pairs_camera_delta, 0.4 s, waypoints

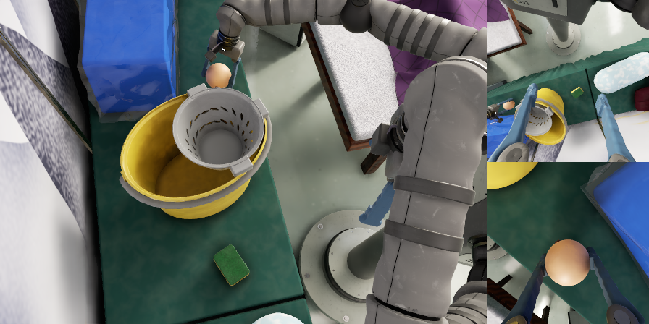R -83 -278 1284, -23 53 82, -90 -43 2, 77. L 220 30 648, -2 39 92, -24 89 -38, 124. Camera 1127, 2 -39 -92

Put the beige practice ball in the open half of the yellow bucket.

R: position x=+28 y=+6 z=-151 rotation rx=-21.8 ry=+6.5 rz=-0.3 grip=-22
